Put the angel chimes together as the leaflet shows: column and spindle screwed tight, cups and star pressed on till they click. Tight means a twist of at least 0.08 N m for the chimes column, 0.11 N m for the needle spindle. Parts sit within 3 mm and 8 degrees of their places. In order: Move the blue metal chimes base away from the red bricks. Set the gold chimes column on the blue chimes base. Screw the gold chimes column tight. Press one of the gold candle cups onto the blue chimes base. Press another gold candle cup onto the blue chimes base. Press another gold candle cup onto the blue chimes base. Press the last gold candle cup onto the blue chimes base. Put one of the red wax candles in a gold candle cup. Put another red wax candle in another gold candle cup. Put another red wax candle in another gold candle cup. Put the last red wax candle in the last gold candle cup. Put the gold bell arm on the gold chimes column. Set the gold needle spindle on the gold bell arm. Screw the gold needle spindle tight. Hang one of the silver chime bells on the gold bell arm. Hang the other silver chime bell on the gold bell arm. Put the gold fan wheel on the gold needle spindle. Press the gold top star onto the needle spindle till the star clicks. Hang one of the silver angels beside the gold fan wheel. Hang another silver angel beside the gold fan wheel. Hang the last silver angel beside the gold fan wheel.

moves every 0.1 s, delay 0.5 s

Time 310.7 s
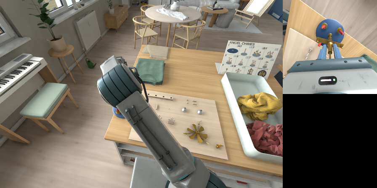C548 R465656390500600500448500585022e483562312 E510548

R500499500500444500500
R501499500500445500500e512497506
R501500499500445500500
R500500499500445501500
R500500500500445501500
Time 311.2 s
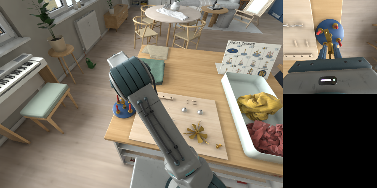C548 R465656390500600500400500503022e490558316 E510548

R500500500500445500500
R500500500500444500500
R500499500500444500500e512500507
R501499500500445500500
R500499499500445500500
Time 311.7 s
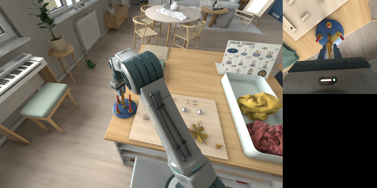C548 R465656390500600500444500417022e498556319 E510548

R500500500500445501500
R500500500500445501500
R500500500500445500500
R500500500500448500500
R500500500500467500500
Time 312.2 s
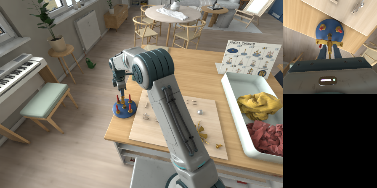C548 R465656390500600500539500408022e505556323 E510548

R500500500500487501500
hold
hold
R501500500500501500478
hold
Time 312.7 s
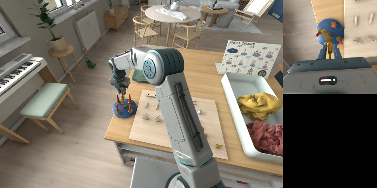C548 R465656390500600500598500481022e513557328 E510548

hold
hold
R500500500500504500500e495499497
R500500500500523500500
R500500500500543500500
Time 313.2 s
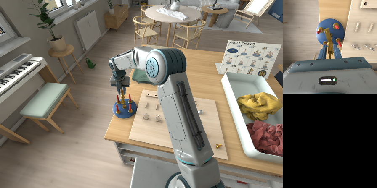C548 R465656390500600500600500492021e514557328 E510548

R500500500500554499500
R500500500500557499500
R500500500500557500500
R501500500500557500500
R501501500500557499500
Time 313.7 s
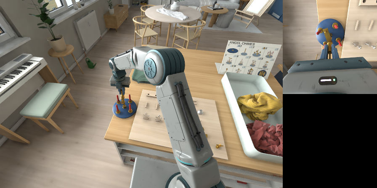C548 R465656390500600500598500480011e512557327 E510548

R501501500499557499500
R501501499499557500500e482501491
R501501499500557500500
R501501499499557499500
R501501500499557499500
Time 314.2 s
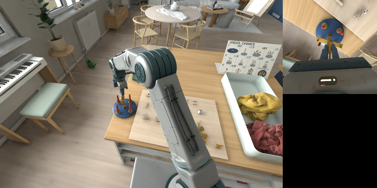C548 R465656391499600500535501407011e505556323 E510548

R501501499499557499500
R501501499500558500500
R501501499500558500500
R501501500499557500500
R501501500499557500500
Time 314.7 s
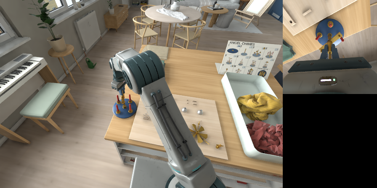C548 R465656391499600501438500421011e497556319 E510548

R501501499499557500500e483508492
R501501500500557500500
R501501500500557499500
R501501500500557499500
R501501500500557499500
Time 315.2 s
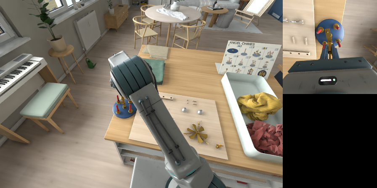C548 R465656391500600501401500513011e490558315 E510548

R501501500500557499500
R501501500500557500500
R501501500500557500500e484512494
R501501500499553499500
R501501500499534499500
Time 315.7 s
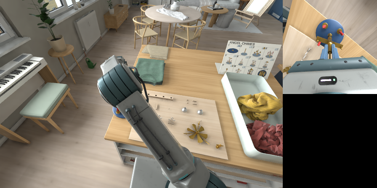C548 R465656391500600500460500591011e482562312 E510548

R501501500500514500500
hold
hold
R501501500500499500515
R501501500500499500511
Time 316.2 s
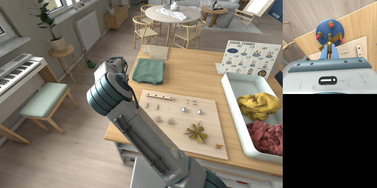C548 R465656390500600500556500583011e475567308 E510548

hold
R500500500500500500500
R500500500500496500500
R500500500500478500500
R500499500500458500500
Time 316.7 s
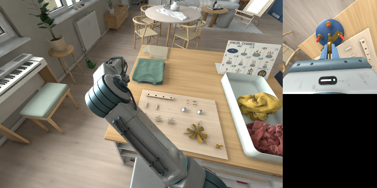C548 R465656390500600500566500576018e474568308 E510548

R500499500500447500500
R500500500500445500500
R500500500500444501500e512492506
R500500500500444501500
R500499500500445500500
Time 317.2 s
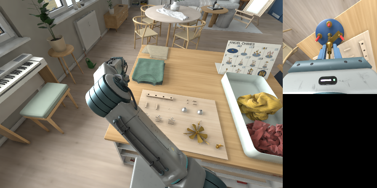C548 R465656390500600500556500583022e475567308 E510548

R500500499500445500500
R500499500500445500500
R501500500500445500500
R500499500500445500500
R500500499500444500500e512496506
